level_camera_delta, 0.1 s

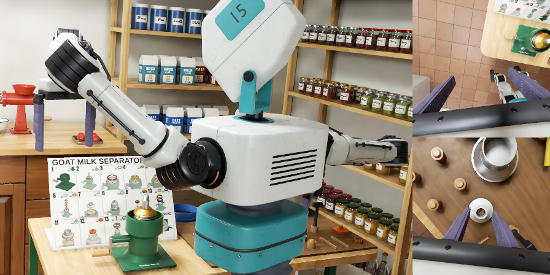R 391 661 1880, -16 99 6, 35 0 94, 52. L -336 322 1370, 0 100 0, 73 0 69, 128. Base. Camera 1530, 2 20 98, 100 -8 0

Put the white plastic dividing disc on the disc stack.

R499513500500500500500 L500500500 B500500500
